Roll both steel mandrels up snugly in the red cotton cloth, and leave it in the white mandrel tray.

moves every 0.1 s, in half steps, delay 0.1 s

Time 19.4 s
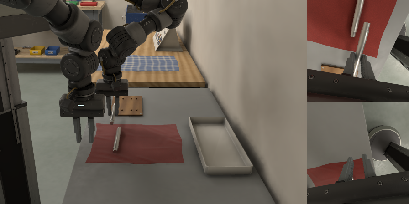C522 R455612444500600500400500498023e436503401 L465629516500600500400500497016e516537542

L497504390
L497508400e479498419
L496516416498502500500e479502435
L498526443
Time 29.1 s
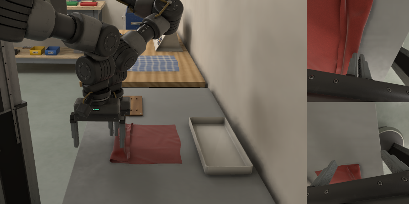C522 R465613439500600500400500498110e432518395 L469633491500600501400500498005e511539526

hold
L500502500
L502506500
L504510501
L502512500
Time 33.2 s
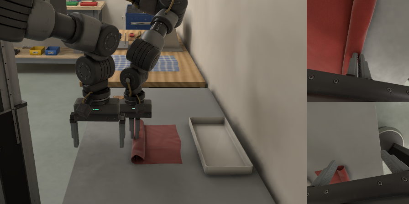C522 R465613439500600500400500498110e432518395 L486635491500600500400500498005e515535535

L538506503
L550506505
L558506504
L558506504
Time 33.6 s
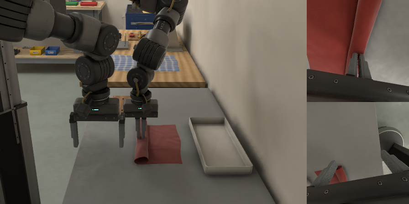C522 R465613439500600500400500498110e432518395 L492635491500600500400500498005e516533538

L548506504
L534504504
L518494501
L508486501
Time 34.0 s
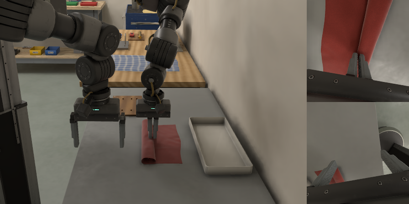C522 R465613439500600500400500498110e432518395 L502635492500600500400500498005e517532540

L502486500
hold
hold
L500498500
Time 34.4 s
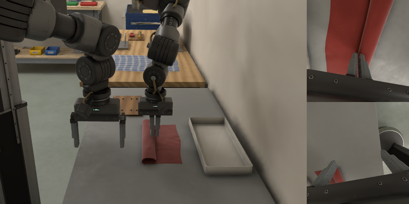C522 R465613439500600500400500498110e432518395 L503633492500600500400500498005e518530541

hold
hold
L460502499e496502485
L427504500
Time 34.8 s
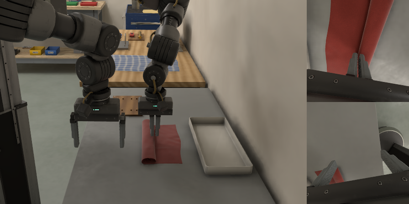C522 R465613439500600500400500498110e432518395 L503633492500600500400500498005e517530540

L437508499
L472512497
L496514499
L506512501
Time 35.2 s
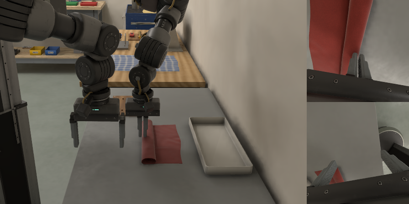C522 R465613439500600500400500498110e432518395 L492635492501600500400501498005e516533538

L514506500
L524506502
L540506503
L555506501
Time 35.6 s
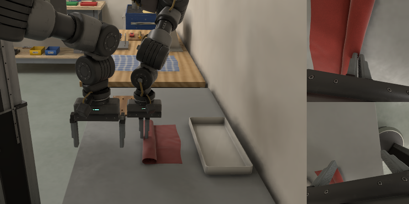C522 R465613439500600500400500498110e432518395 L496635492501600500400501498005e517532539

L562506503
L562506503
L552508503
L538506503
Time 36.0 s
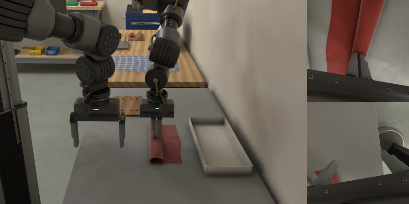C522 R465613439500600500400500498110e432518395 L506635492500600500400500498005e517531541

L520496501
L504486501
L468488499e501492492
L436496497
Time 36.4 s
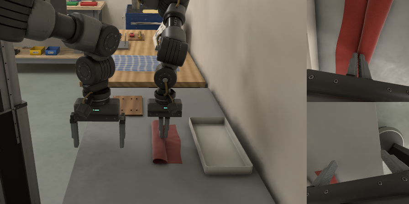C522 R465613439500600500400500498110e432518395 L510634492500600500400500498005e518529541

L443508498
L474510500
L498512500
L506510501
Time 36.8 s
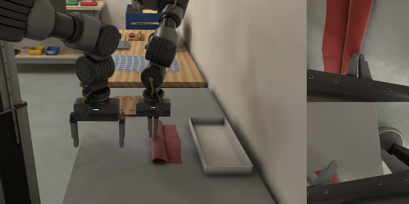C522 R465613439500600500400500498110e432518395 L501635492501600500400501498005e517531540

L514506500
L522506500
L538506501
L553506501
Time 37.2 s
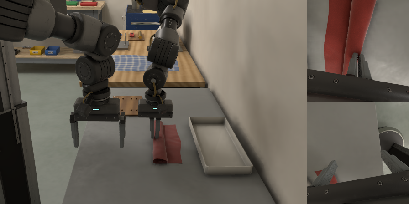C522 R465613439500600500400500498110e432518395 L504635492500600500400500498005e517531540

L564506503
L564506503
L554506503
L538504503
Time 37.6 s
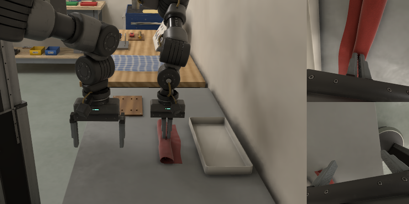C522 R465613439500600500400500498110e432518395 L516635492500600500400500498005e518530541

L520494501
L502484500
L467486500e503490496
L437496501
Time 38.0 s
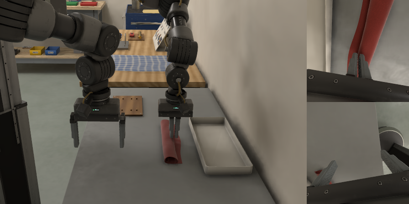C522 R465613439500600500400500498110e432518395 L519634492500600500400500498005e518529542

L443506500
L474510500
L496512499
L506512499
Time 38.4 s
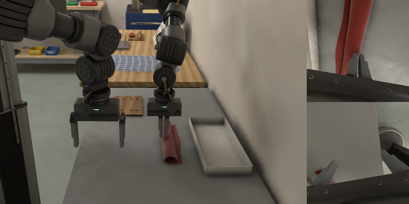C522 R465613439500600500400500498110e432518395 L510635492501600500400501498005e518530541

L514508500
L524506500
L540506501
L555506501
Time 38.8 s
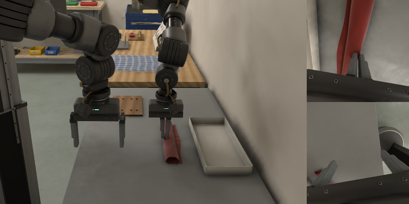C522 R465613439500600500400500498110e432518395 L512635492500600500400500498005e518530541

L562508503
L560508502
L550508503
L538506503
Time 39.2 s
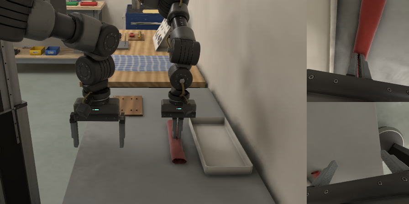C522 R465613439500600500400500498110e432518395 L524635492500600500400500498005e518529540

L522496502
L510486502
L504484501
L500490500
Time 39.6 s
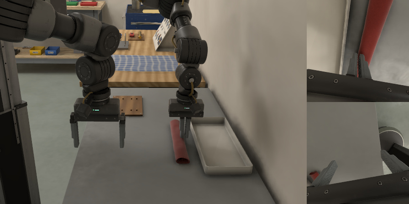C522 R465613439500600500400500498110e432518395 L528634492500600500400500498005e518527541

hold
hold
hold
L492498501500500500540
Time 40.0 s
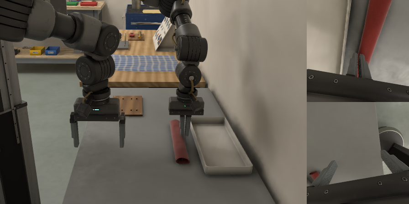C522 R465613439500600500400500498110e432518395 L528633492500600500400500498005e518527541

L482496501500500500540
L480496499500500500540
L484498497502500500540
L488502500502500500536
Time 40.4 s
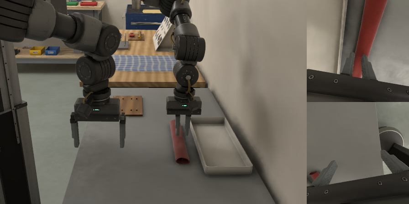C522 R465613439500600500400500498110e432518395 L526632492500600500400500498026e519527542

L488506500e499500494
L490516500e498504498
L494524499e495514491
L498530500e493520493
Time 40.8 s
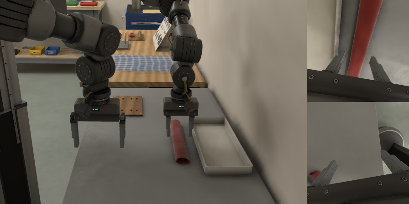C522 R465613439500600500400500498110e432518395 L523634492500600500400500498062e518527540

L500526500e493518491
L498520500
L498510500
hold
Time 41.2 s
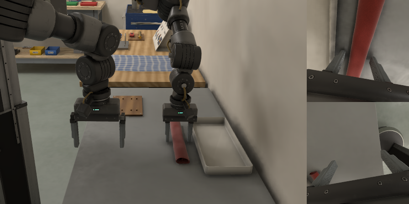C522 R465613439500600500400500498110e432518395 L523639492500600501400500498062e517531539

L500500500
L500500500500498500463
hold
hold
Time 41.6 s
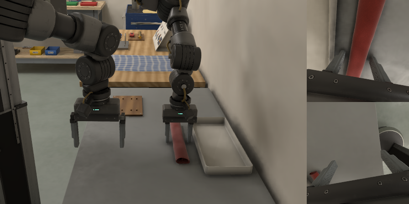C522 R465613439500600500400500498110e432518395 L523640492500600501400500498054e517531539

hold
hold
hold
hold
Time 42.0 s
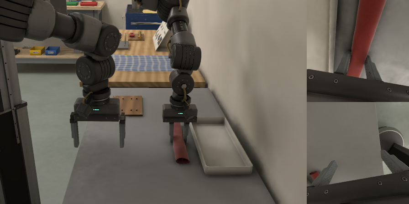C522 R465613439500600500400500498110e432518395 L523639492500600501400500497035e517531539

L500498500
L500492500
L500478500
L500462500
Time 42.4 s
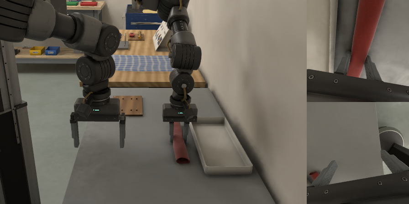C522 R465613439500600500400500498110e432518395 L523638492500600501400500498035e517530539

L502440498
L502426498
L515428494
L530442493
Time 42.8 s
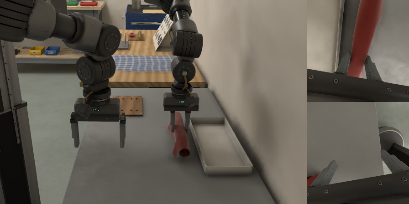C522 R465613439500600500400500498110e432518395 L524626492500600500400500498035e520523542

L556464491e502472486
L579480487500498500500e499482471
L594496484e491496456
L601502481500498500500e484510438
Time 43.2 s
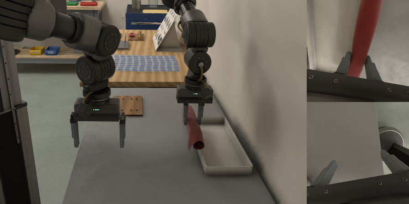C522 R465613439500600500400500498110e432518395 L539621489499600500400499497035e519520537

L594504484500498498500e480518430
L581504488500496498500e475524423
L561502490
L540498493
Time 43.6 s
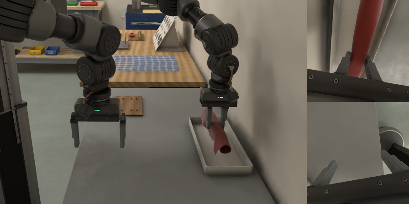C522 R465613439500600500400500498110e432518395 L555623486499600500400499495035e514524522

L519496497
hold
hold
hold
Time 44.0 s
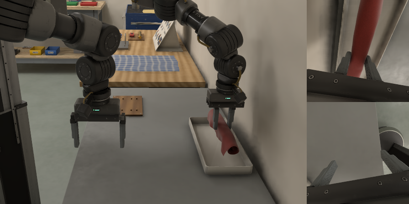C522 R465613439500600500400500498110e432518395 L558623486500600500400500495035e512526519

L500496500
hold
hold
hold
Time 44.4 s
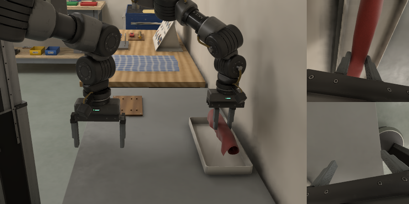C522 R465613439500600500400500498110e432518395 L558623486500600500400500495035e512526518

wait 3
L498508500
L498520502
L494538501
L494544501
